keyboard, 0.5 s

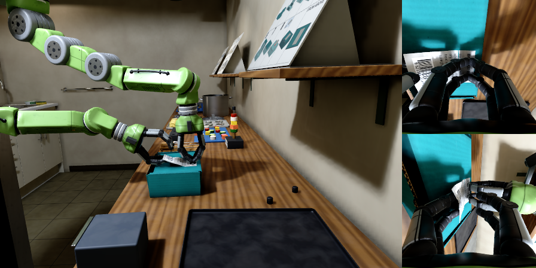R -120 240 858, 90 43 5, 43 -90 3, 34, tips 18 -29 146, 18 21 146, -18 21 146, -18 -26 145. L -36 269 861, 5 100 0, 100 -5 5, 0, tips 18 6 147, 18 -5 146, -18 -7 146, -18 4 146. Base. Camera 361, -1 21 98, 100 3 0

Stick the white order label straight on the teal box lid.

R> a12 r3 s1 z4 thumb 0 -1 0 index 0 1 0 middle 0 1 0 ring 0 -1 1
